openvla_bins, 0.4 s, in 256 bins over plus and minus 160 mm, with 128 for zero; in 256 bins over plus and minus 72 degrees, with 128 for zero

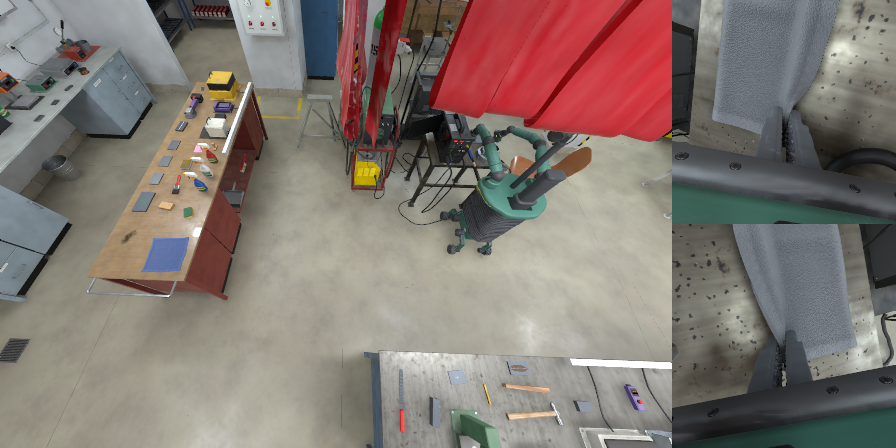R 1659 -900 2485, -25 12 96, 4 -99 14, 7. L 1440 -909 2485, 9 15 98, -4 99 -15, 7. Base. Camera 1745, 2 -48 -88

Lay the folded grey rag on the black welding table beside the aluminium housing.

129 126 125 128 128 128 47 128 127 126 129 129 128 47 128 128 128
